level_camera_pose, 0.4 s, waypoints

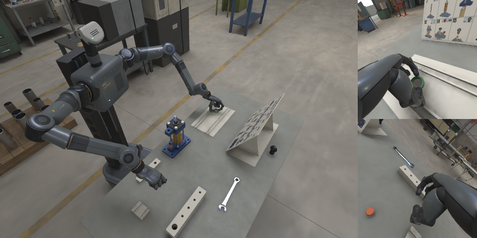R -164 903 473, 0 100 0, 92 0 -40, 14, tips 17 26 108, 26 67 109, 6 44 75, -13 41 67. L 226 1032 1112, 8 94 -34, -96 -2 -28, 18, tips 17 -22 108, 26 -68 110, 6 -45 63, -14 -43 56. Base. Camera 1839, -4 70 71, 100 6 0
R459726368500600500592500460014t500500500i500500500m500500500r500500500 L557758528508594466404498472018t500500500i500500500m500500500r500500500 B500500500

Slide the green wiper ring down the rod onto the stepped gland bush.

Rt500499500m500500499r500500499 L557756528508594466404498472002t501495498i499507497
